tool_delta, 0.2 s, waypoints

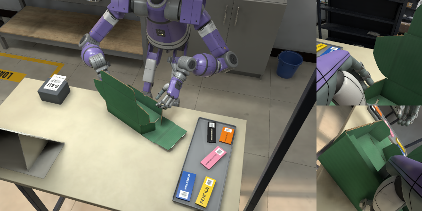R -249 1078 1009, -15 94 -31, 85 -3 -52, 3, tips 19 38 122, 21 56 125, 4 54 124, -12 54 120. L -17 981 919, -70 71 -12, -9 7 99, 35, tips 15 -22 124, 21 -72 125, 4 -72 125, -13 -73 122. Base. Camera 1916, -1 74 67, 100 2 0

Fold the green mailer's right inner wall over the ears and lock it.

R489503505497500491498t500525488i499483493m501492496r500499499 L502515499491503504503t500502500i500498500m500499500r500498500 B500500500
